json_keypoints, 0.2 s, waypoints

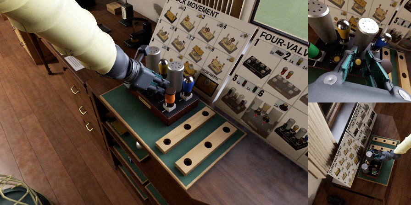R 851 -159 123, 69 6 -72, 9 -100 0, 25. Camera 553 -599 596, 37 58 -73, 84 -54 -1
{"arm": {"points": [767.9, -166.6, 209.0, 849.1, -137.1, 122.8, 853.1, -181.8, 122.9]}}

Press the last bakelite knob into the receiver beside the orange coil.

{"arm": {"points": [767.9, -167.7, 196.9, 850.1, -149.3, 110.9, 852.1, -169.6, 110.8]}}
